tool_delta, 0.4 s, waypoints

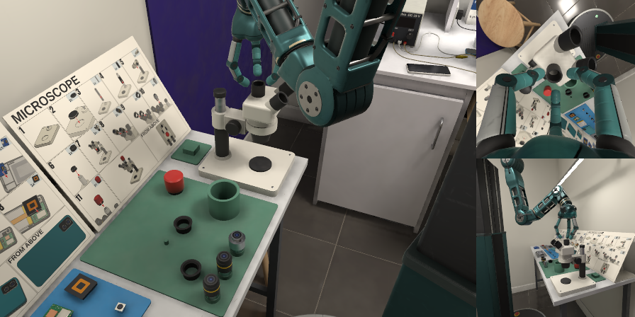R 36 414 794, 7 100 -4, -3 -3 -100, 43, tips 0 -30 153, 26 15 152, -25 15 152. Base. Camera 677, -1 63 78, 100 1 0

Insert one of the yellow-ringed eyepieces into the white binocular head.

R481557486499500502501t500500500i500500500m500501500 B500500500
